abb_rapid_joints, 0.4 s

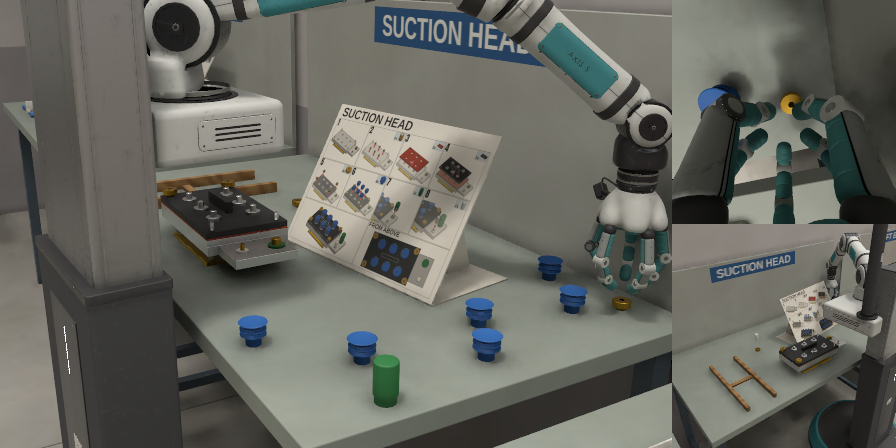R joints 36 70 60 0 51 40, 616 -396 59, 0 1 -100, 25 -97 -1, 38, tips 0 -27 146, 26 -8 146, 16 21 146, -16 22 146, -26 -8 146. Torso joints 783. Base. Camera -387 -1109 526, 51 80 -31, 84 -54 0
MoveAbsJ [35.6,69.6,59.6,0.4,51.2,39.9], vmax, fine, tool0;
g_MoveTo 37.7;
Set_thumb [0.0,-27.1,146.4];
Set_index [25.9,-8.3,146.4];
Set_middle [15.8,21.4,146.3];
Set_ring [-15.8,21.7,146.3];
Set_little [-25.6,-8.1,146.1];
Set_torso [783.3];
Set_base [0.0,0.0,0.0];

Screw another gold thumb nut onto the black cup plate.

MoveAbsJ [35.1,71.0,58.2,0.4,50.9,40.7], vmax, fine, tool0;
g_MoveTo 37.9;
Set_thumb [0.0,-26.8,146.5];
Set_index [25.9,-8.2,146.5];
Set_middle [16.1,21.6,146.3];
Set_ring [-15.3,21.8,146.3];
Set_little [-25.1,-8.2,146.2];
Set_base [0.1,-0.1,0.0];
